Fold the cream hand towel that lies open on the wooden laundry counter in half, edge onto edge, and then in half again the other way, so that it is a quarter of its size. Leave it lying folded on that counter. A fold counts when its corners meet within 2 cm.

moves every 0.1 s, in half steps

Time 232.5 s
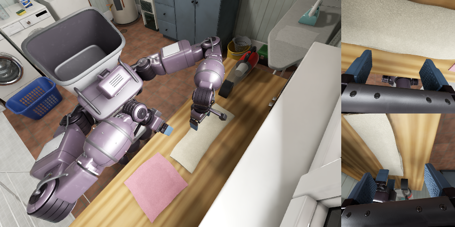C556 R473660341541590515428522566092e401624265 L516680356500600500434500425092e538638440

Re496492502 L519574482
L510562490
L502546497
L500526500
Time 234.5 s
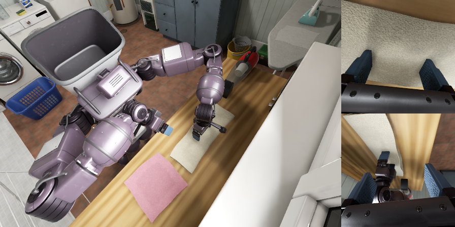C556 R472660341541590515428522566092e401623265 L519702354501600500434501425092e539647438

L502508497500500503490
L504508498500500500490
L502506497500500500490
L503506500500500500490
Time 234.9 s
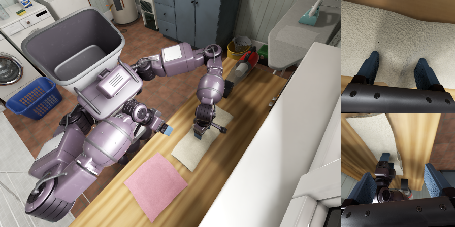C556 R472660341541590515428522566092e401623265 L519702353500600500434501425068e539648437

L503508500500500500490
L503508500499500502490
L501506498
L501506498500500500497
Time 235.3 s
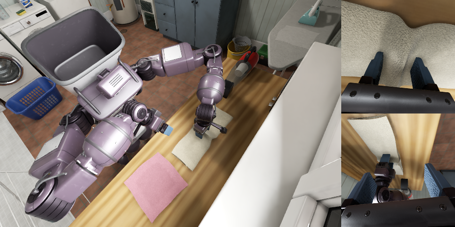C556 R472660341541590515428522566092e401623265 L519702353500600500434500425054e539648438

hold
hold
hold
L500494500
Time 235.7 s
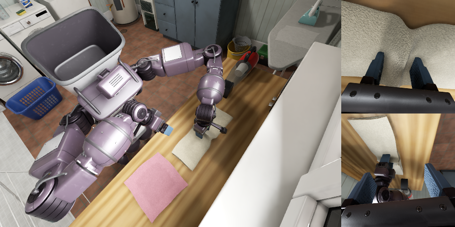C556 R472660341541590515428522566092e401623265 L519702353501600500434500425052e539648437

L502482501502500501524
L502484501
L500490500500500500540
L500494500498500499534
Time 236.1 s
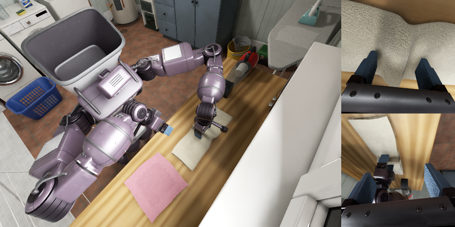C556 R472660341541590515428522566092e401623265 L520699353500600501434501425081e539647438

L500496500
L500500500
L500504500
L500506500
